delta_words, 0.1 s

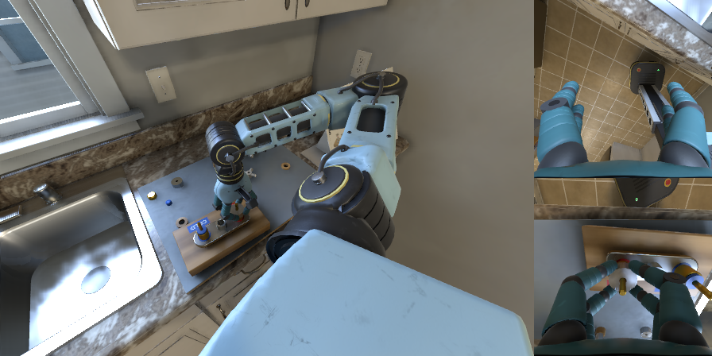R -80 464 316, 0 100 0, -78 0 -63, 13, tips 19 -15 129, 19 15 129, -19 15 129, -19 -15 129. L -411 234 -230, 0 100 0, 45 0 89, 112, tips 19 66 131, 19 -66 131, -19 -66 131, -19 66 131. Base. Head -63 47. Camera 563, 0 73 68, 100 0 0

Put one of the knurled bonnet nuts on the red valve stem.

R up 1 ccw 2 close 13t500507497i500487495m500488495r500513495 L right 0 B500500500
